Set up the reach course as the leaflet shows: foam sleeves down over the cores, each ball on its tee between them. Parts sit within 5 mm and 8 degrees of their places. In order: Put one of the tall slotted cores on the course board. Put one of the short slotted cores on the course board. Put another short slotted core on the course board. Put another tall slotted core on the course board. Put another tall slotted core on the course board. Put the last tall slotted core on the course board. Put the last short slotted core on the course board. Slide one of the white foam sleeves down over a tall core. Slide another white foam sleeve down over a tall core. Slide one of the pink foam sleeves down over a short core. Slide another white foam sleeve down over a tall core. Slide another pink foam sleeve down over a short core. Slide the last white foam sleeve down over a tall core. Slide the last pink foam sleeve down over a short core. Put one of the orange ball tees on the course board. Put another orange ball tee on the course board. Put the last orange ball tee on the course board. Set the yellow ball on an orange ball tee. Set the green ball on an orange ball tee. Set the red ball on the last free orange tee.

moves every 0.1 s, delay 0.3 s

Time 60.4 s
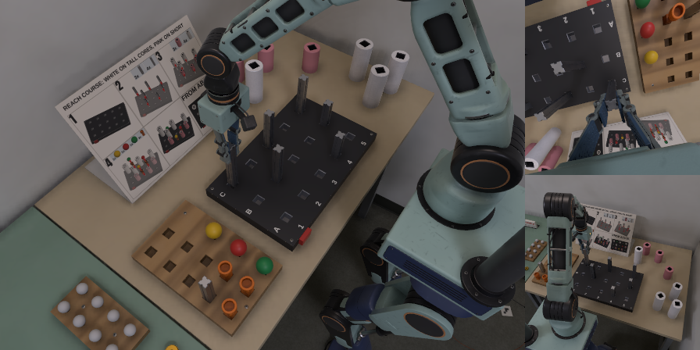C556 R482692393499600500442499419019e548566375

R500506500
R500506500
R500506500
R500505500
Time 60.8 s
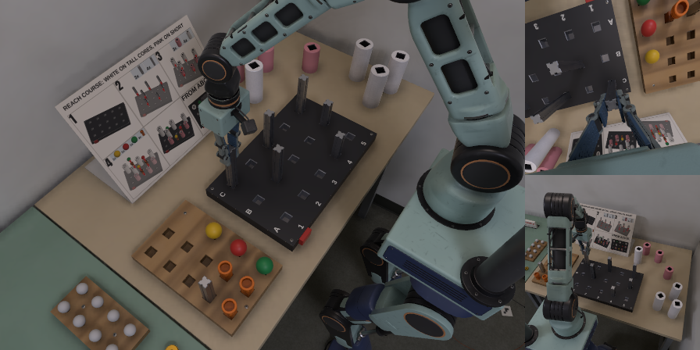C556 R482694393499600500442499418019e547567375

R500505500
R500505500
R500506500
R500504500
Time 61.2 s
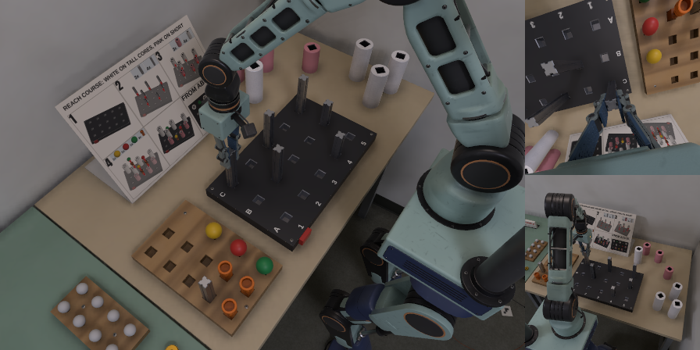C556 R482697393499600500442500418019e545568376

hold
hold
R500501500500500500514
R500501500500500500511
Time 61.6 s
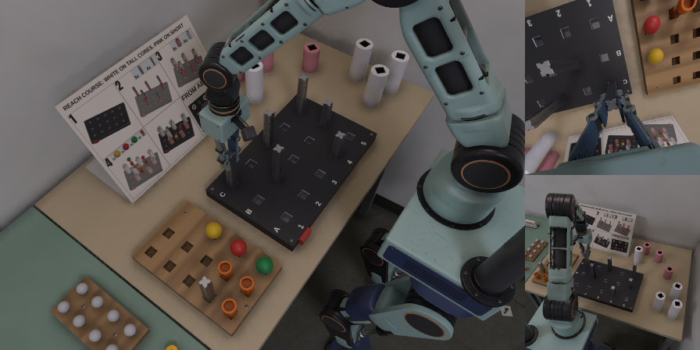C556 R482699393499600500442500418019e544569376

hold
hold
R501498500
R500488500
R500474500
